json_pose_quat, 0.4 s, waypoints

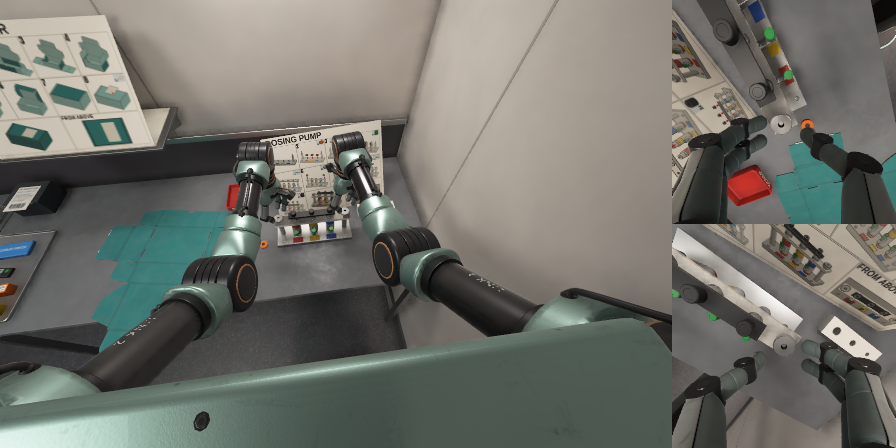R 614 -102 150, -1 0 -100, 63 -78 0, 37, tips 0 -27 145, 12 27 146, -12 27 146. L 609 122 150, 0 0 -100, -87 48 0, 36, tips 0 26 145, 12 -26 147, -12 -26 147. Base. Head -7 57. Camera 124 -9 806, 54 -7 -84, -13 -99 0
{"right": {"position": [0.614, -0.102, 0.150], "rotation": [0.000, -0.943, -0.333, 0.003], "gripper": 0.037, "thumb": [0.000, -0.027, 0.145], "index": [0.012, 0.027, 0.146], "middle": [-0.012, 0.027, 0.146]}, "left": {"position": [0.609, 0.122, 0.150], "rotation": [0.002, 0.508, -0.862, 0.000], "gripper": 0.036, "thumb": [0.000, 0.026, 0.145], "index": [0.012, -0.026, 0.147], "middle": [-0.012, -0.026, 0.147]}, "base": [0.000, 0.000, 0.000], "head": [-0.126, 0.996]}

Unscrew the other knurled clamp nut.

{"right": {"position": [0.614, -0.097, 0.118], "rotation": [0.000, -0.943, -0.333, 0.002], "thumb": [0.000, -0.028, 0.145], "index": [0.012, 0.026, 0.147], "middle": [-0.012, 0.026, 0.147]}, "left": {"position": [0.608, 0.125, 0.119], "rotation": [0.001, 0.509, -0.861, 0.001], "gripper": 0.037, "thumb": [0.000, 0.027, 0.146], "index": [0.012, -0.027, 0.147], "middle": [-0.012, -0.027, 0.147]}}
